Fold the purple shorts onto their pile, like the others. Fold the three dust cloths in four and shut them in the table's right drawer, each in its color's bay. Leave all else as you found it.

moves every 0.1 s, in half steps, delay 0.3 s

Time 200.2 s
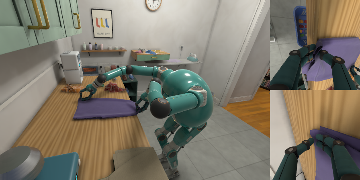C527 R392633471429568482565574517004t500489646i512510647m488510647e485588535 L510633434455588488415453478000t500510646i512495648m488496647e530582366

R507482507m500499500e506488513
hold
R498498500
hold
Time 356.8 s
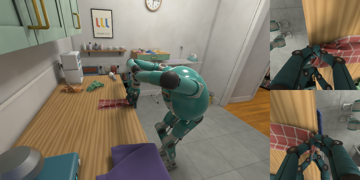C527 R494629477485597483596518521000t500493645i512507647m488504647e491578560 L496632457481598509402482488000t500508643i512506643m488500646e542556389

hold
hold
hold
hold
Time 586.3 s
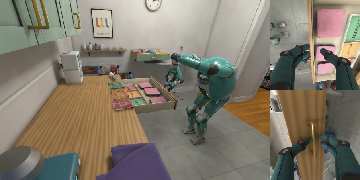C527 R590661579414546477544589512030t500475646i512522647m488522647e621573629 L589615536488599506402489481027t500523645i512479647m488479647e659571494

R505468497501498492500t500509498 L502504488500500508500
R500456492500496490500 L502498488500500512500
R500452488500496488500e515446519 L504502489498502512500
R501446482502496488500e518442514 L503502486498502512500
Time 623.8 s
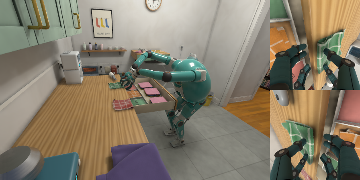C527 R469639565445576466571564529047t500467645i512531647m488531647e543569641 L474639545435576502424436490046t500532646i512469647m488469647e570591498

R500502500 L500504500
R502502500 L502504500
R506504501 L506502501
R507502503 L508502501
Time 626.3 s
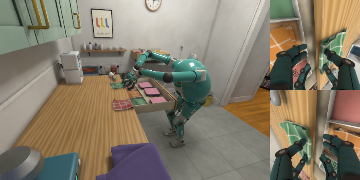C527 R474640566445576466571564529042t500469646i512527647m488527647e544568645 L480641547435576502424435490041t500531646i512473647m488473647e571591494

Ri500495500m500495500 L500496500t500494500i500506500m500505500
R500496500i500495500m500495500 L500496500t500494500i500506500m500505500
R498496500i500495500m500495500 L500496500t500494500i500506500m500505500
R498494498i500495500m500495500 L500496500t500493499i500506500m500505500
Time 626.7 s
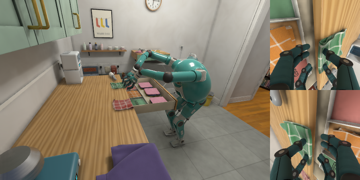C527 R475640566445576466571564529038t500468645i512523647m488522647e544568645 L480640547435576502424436490032t500527646i512479647m488478647e571590494

Ri500495500m500495500 L500496500t500493499i500506500m500505500
R500496500i500495500m500495500 Lt500493499i500506500m500505500
R500496502i500495500m500495500 L500498500t500494500i500506500m500505500
R500496500i500495500m500495500 L498496500t500494500i500506500m500505500
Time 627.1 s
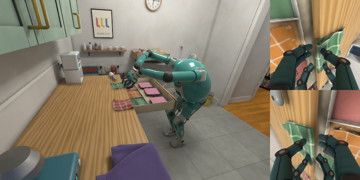C527 R474639566445576466571564529032t500468646i512517647m488517647e544568645 L480639547435576502424436490020t500522646i512486647m488484647e571590494

R500496500i500495500m500495500 L498496500t500494500i500506500m500506500
R500496500i500495500m500495500 Lt500493499i500506499m500506499
R500496500i500494500m500495500 L500498500t500493499i500506499m500506499
R500496500i500494500m500494500 L500498500t500497499m500506499
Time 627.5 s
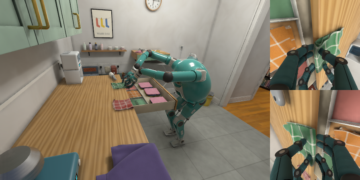C527 R474638566445576466571564529026t500468646i512511647m488511647e544567645 L480638547435576501424436490008t500516646i512493647m488489647e571590494

Ri500494500m500494500 L500498500m500506500
R500498500i500495500m500494500 L500496500i500504499m500507499
Rt500506499i500497498m500497498 Lt500495498m500503498
R500498500t500502500i500498500m500498500 Lt500488495i500509496m500508496
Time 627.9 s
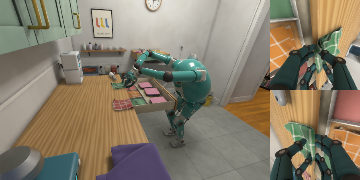C527 R474637566445576466571564529020t500468646i512505647m488505647e544567645 L480638547435576501424436490003t500515647i512496648m488492647e571589494

Rt500505500i500499500m500499500 Lt500481492i500514493m500513493
R500498500t500505500 L500498500t500478490i500517491m500516492
Rt500505500
Rt500505500 L502500500
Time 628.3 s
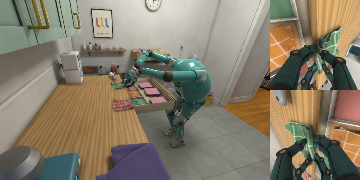C527 R475637566445576466571564529013t500471645i512501647m488501647e544567645 L480637547435576502424436490000t500513646i512497647m488495647e571589494

Rt500505500 Lt500481490
R500498500t500505500
Rt500505500
Rt500506500
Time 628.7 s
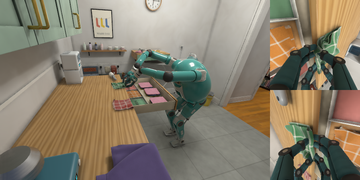C527 R475637566445576466571564529007t500477646i512500647m488500647e544567645 L480637547435576502424436490000t500511645i512497647m488495647e571589494

Rt500506500
Rt500507499
Rt500508499
Rt500506498i500496499m500495498
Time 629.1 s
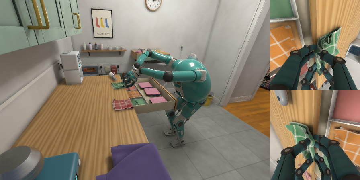C527 R475637566445576466571564529004t500481646i512501647m488501647e544566645 L480637547435576502424436490000t500511645i512497647m488495647e571589493

Rt500513494i500490495m500489494
Rt500520491i500485492m500484492
Rt500522490i500485492m500483491
R500502502i500485492m500483491
hold
R502500502 L500498500
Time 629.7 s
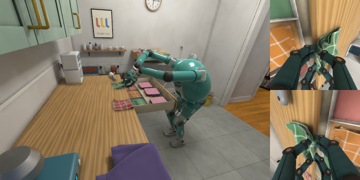C527 R475636566445576466571564529000t500484646i512500647m488502647e544566645 L480637547435576502424436490000t500511645i512497647m488495647e571589494

R504494501 L504492501500500498500
R506488501500502498500 L506486503
R508482501501502496500 L507482503501500496500
R508478501501500496500 L508478501
R510474502503500496500 L508474501501498496500
R510472502503500494500 L508472501501498494500
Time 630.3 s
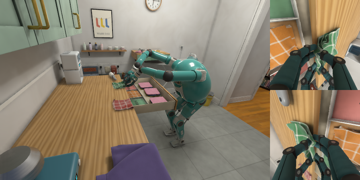C527 R476635567445577467572564528000t500484646i512500647m488502647e545566646 L481635548436577502423437490000t500511645i512497647m488496647e571588493

R508470501501500494500 L509472504501500492500
R508472501501500492500 L508472501501500492500
R508472501503500493500 L508470501501500492500
R506472501503500493500e505484495 L508472501500500492500
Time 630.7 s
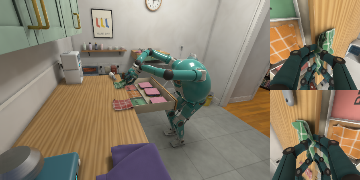C527 R478629567448579468574561529000t500484646i512500647m488502647e546563647 L483629548439579502421440489000t500511645i512497647m488496647e571585494

R504474503503500493500e505484495 L506474503501500494500
R504478503503500494500 L504476503501500494500
R504482501501500496500 L502482500
R502488500 L502488500501500496500
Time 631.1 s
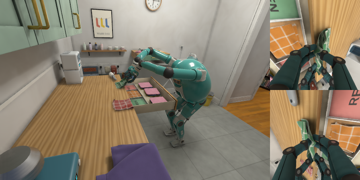C527 R479623567452583470577556531000t500484646i512500647m488502647e547560647 L485623548444583502418445488000t500511645i512497647m488496647e571581495

R500494500500500498500
R500498500
hold
hold
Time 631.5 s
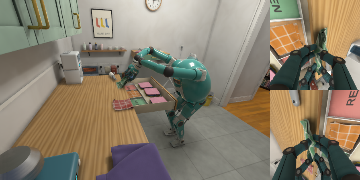C527 R480619568455584470579554531000t500484646i512500647m488502647e547558646 L485619549447585503416447488000t500511645i512497647m488496647e571579497

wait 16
R502492500 L502492500
R504484503502500498500 L502484500498502498500
R504478503503500496500 L504478499499502496500
R506476501503500494500 L506476501501500494500
R506476501501500494500 L506476501501500494500
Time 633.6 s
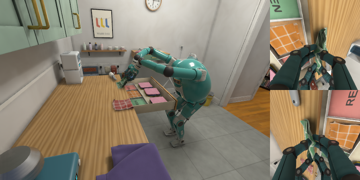C527 R480619568455584470579553531000t500484646i512500647m488502647e548558646 L485619549447585503416447488000t500511645i512497647m488496647e571578497

R508476501501500494500 L506476501501500494500
R509476504503500494500 L508474501501500494500
R510476502503500494500 L510474502499500494500
R510476500503500493500 L510476502500500492500
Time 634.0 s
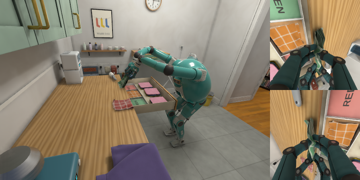C527 R481614568458586472581550532000t500485646i512500647m488502647e548556646 L486614549450587504414451489000t500511645i512497647m488496647e571575498

R513478498504500491500 L513478498502500490500
R520480494504500489500 L518480491502500490500
R525482484506500489500 L521482484500500488500
R523486478506500489500 L521486477500500488500
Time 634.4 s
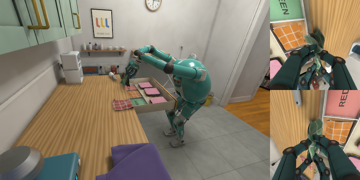C527 R484608569462589474583545533000t500485646i512500647m488502647e549554645 L488608549455589504411455488000t500511645i512497647m488496647e572572501

R518492471504500489500 L518490471502500490500
R512498468 L512498468501500492500
R511502465503500496500 L509502465501500494500
R509504463 L509504463501500496500
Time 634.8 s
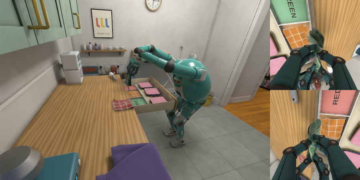C527 R489604565471593477587536535000t500485646i512500647m488502647e549552638 L493604546463593505408464488000t500511645i512497647m488496647e573569498

R508506459500502498500 L509508461
R508510457501500496500e500500457 L510510459500500498500
R508510457 L511510455501500496500
R508510457500500498500 L511512455
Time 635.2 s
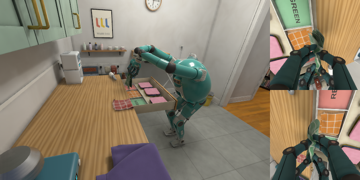C527 R491605558473594479588533536000t500485646i512500647m488502647e548552633 L495605539467594506406467488000t500511645i512497647m488496647e574570494

R508512457 L508512457501500496500
R508516457500500498500 L506514456
R506516458500500498500 L506514456500500498500
R507514461501500496500 L508514459499500496500
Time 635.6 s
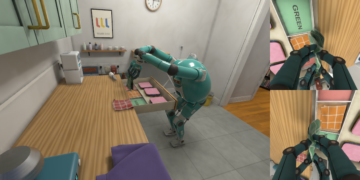C527 R493607548476595479588531536000t500485646i512500647m488502647e548553623 L498607529468595506406469488000t500511645i512497647m488496647e576572486

R507512463 L507514461
R505514464 L505514462500500498500
R504516466502500500500 L505514464
R504516468 L502514466
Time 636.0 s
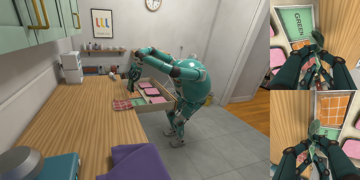C527 R495610539478595480589528536000t500485646i512500647m488502647e547556614 L499610520471595506405472488000t500511645i512497647m488496647e578574479

R502514468500500498500 L502516468
R500514469 L500518469
R499516471 L499518471500500498500
R499518473 L499516473
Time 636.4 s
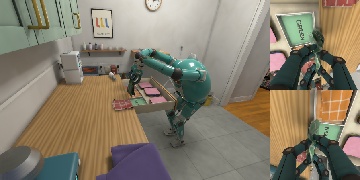C527 R496614531478596481589528536000t500485646i512500647m488502647e548560604 L500614511472596506405473488000t500511645i512497647m488496647e581576473

R499516475 L499514473
R498514477 L499514475
R500514480 L498514479
R499514482 L497514481
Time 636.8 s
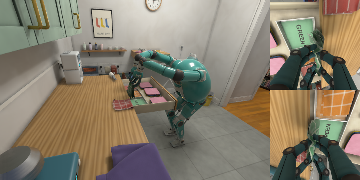C527 R496617525479596480589527536000t500485646i512500647m488502647e549563599 L500617506473596506404473488000t500511645i512497647m488496647e582578471

R497512483 L497512483
R499512485 L499510485
R498510487 L500510488
L499506494
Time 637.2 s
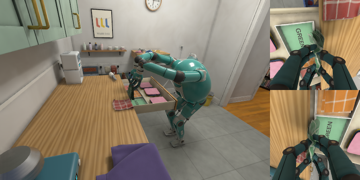C527 R496620520479596480589527536000t500485646i512500647m488502647e551567593 L500620501472596506404473488000t500511645i512497647m488496647e583580469

R500502498
R500500500500500498500
hold
hold
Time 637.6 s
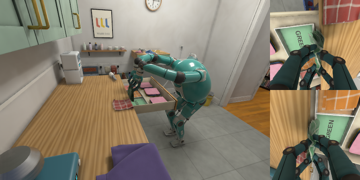C527 R495622518479596480589527536000t500485646i512500647m488502647e552569589 L500622498472596506404473488000t500511645i512497647m488496647e584581468

hold
hold
hold
R502504500 L502504500500500498500
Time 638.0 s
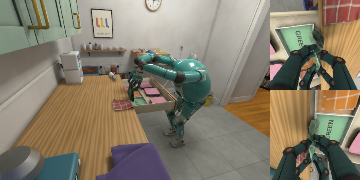C527 R495622518480596480590526536000t500485646i512500647m488502647e552570588 L499622498472596506404473488000t500511645i512497647m488496647e584581468

R502510500 L506508501
R504514501 L508512501
R504514501 L506514501
R504514501 L506516503500498500500
R504516501 L506516503
R504518501 L506518501
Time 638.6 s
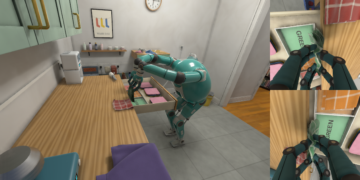C527 R496624518480596480590526536000t500485646i512500647m488502647e551570590 L501624499473596506404474488000t500511645i512497647m488496647e585582467

R504520501502500502500 L504520501
R502522498 L504522501502500502500
R502524498499500504500 L504524501
R504526501497500504500 L504524501499500504500
